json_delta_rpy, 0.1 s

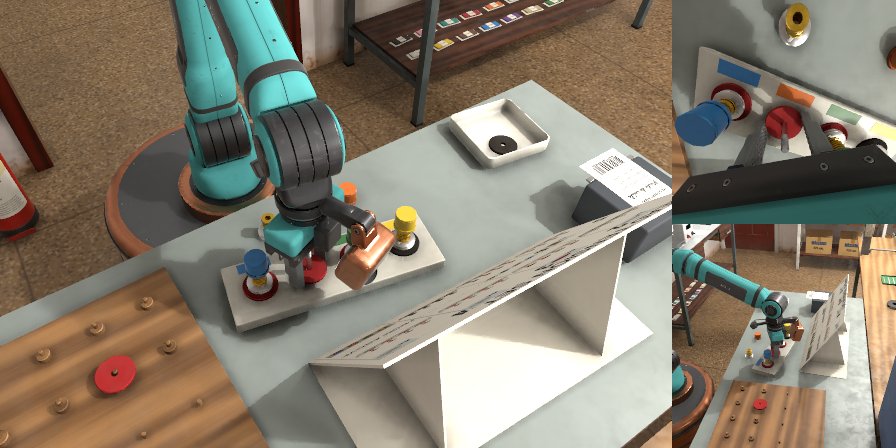R 579 -338 38, 0 0 -100, 2 100 0, 47. Camera 866 -694 664, -36 54 -76, 83 55 -1

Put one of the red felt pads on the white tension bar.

{"arm": {"position": {"x": -0.1, "y": 0.1, "z": -0.8}, "grip": 0.56}}
